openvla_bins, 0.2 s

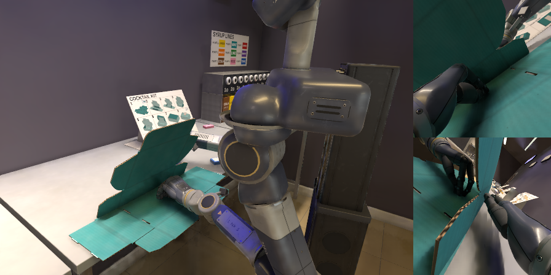R -192 177 1013, -21 97 -11, -33 -17 -93, 28, tips 50 106 74, 27 143 97, 4 154 102, -18 145 97, -40 122 85. L -135 199 906, -54 48 69, 46 85 -24, 0, tips 12 -50 122, 22 -47 125, 3 -52 127, -13 -47 122, -28 -49 110. Base. Camera 1368, 4 -95 -31

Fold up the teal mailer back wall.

120 125 132 126 128 129 76 128 128 128 128 128 128 128 128 128 128 128 128 128 128 128 128 128 128 128 128 128 0 128 128 128 128 128 128 128 128 128 128 128 128 128 128 128 128 128 128
